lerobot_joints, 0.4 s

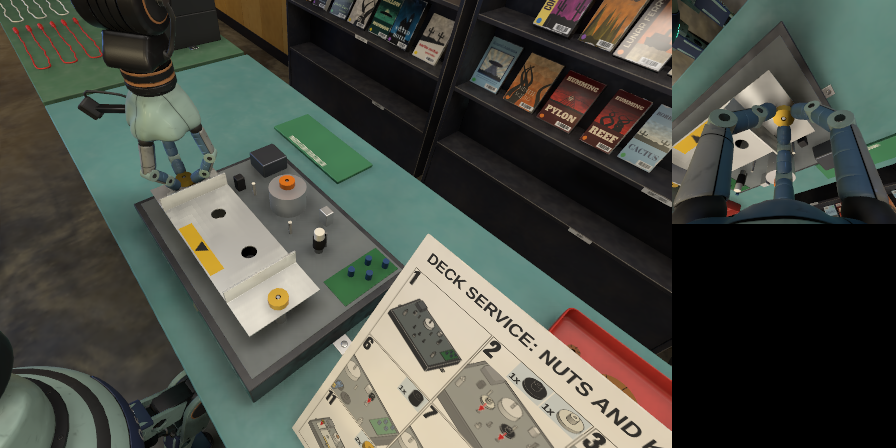R joints -32 -3 126 -8 48 17, 278 176 910, 0 0 -100, 94 34 0, 21, tips 0 -19 145, 15 9 145, -16 9 145. Torso joints 155. Base. Camera 138 -286 1295, 49 45 -75, 72 -69 6
{"j1.pos": -32.3, "j2.pos": -2.9, "j3.pos": 126.0, "j4.pos": -8.0, "j5.pos": 47.6, "j6.pos": 17.2, "grip.pos": 15, "thumb_x.pos": 0.0, "thumb_y.pos": -18.9, "thumb_z.pos": 145.4, "index_x.pos": 15.3, "index_y.pos": 8.7, "index_z.pos": 144.9, "middle_x.pos": -16.0, "middle_y.pos": 9.2, "middle_z.pos": 145.1, "t1.pos": 155.0, "forward.pos": 0.0, "left.pos": 0.0, "turn_left.pos": 0.0}

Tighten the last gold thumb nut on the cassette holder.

{"j1.pos": -32.3, "j2.pos": -2.9, "j3.pos": 126.0, "j4.pos": -8.0, "j5.pos": 47.6, "j6.pos": 25.7, "grip.pos": 14, "thumb_x.pos": 0.0, "thumb_y.pos": -19.4, "thumb_z.pos": 145.4, "index_x.pos": 15.6, "index_y.pos": 8.9, "index_z.pos": 144.7, "middle_x.pos": -16.2, "middle_y.pos": 9.1, "middle_z.pos": 145.2, "t1.pos": 155.0, "forward.pos": -0.1, "left.pos": -0.1, "turn_left.pos": 0.0}
